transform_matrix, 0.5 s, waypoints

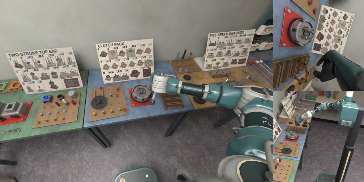R 570 -263 980, 31 -72 -62, 82 53 -22, 8, tips 15 30 125, 15 63 126, 6 44 74, -10 40 66, -22 39 60. Base. Head -11 53. Camera 126 -19 1524, 59 -11 -80, -19 -98 0
matrix: -0.490 0.816 0.308 0.570 0.435 0.535 -0.724 -0.263 -0.755 -0.221 -0.617 0.980; gripper: 0.008; thumb: 0.015 0.030 0.125; index: 0.015 0.063 0.126; middle: 0.006 0.044 0.074; ring: -0.010 0.040 0.066; little: -0.022 0.039 0.060
base: 0.000 0.000 0.000
head: -0.192 0.924

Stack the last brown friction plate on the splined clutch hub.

matrix: -0.149 0.987 0.061 0.593 0.828 0.159 -0.538 -0.304 -0.540 -0.030 -0.841 0.981; little: -0.021 0.039 0.060
